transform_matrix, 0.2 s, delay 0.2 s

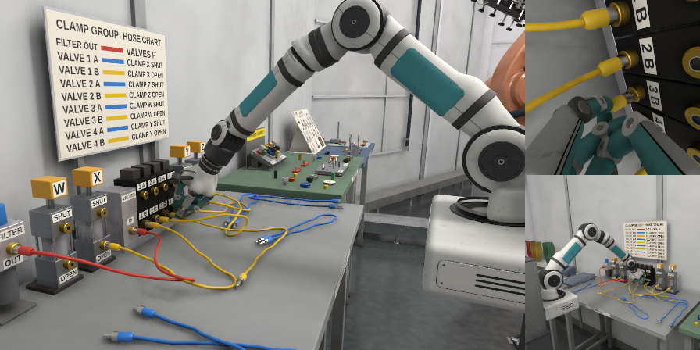R 788 -42 63, 56 8 -83, 39 -90 18, 17, tips 0 -12 148, -20 7 93, 16 21 146, -10 -1 149, 12 4 124. Base. Camera 159 806 393, 40 -89 -22, -91 -42 1
matrix: 0.734 0.390 0.556 0.788 0.420 -0.904 0.078 -0.042 0.533 0.176 -0.827 0.063; gripper: 0.017; thumb: 0.000 -0.012 0.148; index: -0.020 0.007 0.093; middle: 0.016 0.021 0.146; ring: -0.010 -0.001 0.149; little: 0.012 0.004 0.124
base: 0.000 0.000 0.000

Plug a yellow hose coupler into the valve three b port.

matrix: 0.732 0.387 0.561 0.793 0.419 -0.905 0.077 -0.041 0.537 0.178 -0.824 0.062; gripper: 0.012; thumb: 0.000 0.007 0.136; index: -0.020 0.007 0.094; ring: -0.005 -0.007 0.145; little: 0.013 0.004 0.124
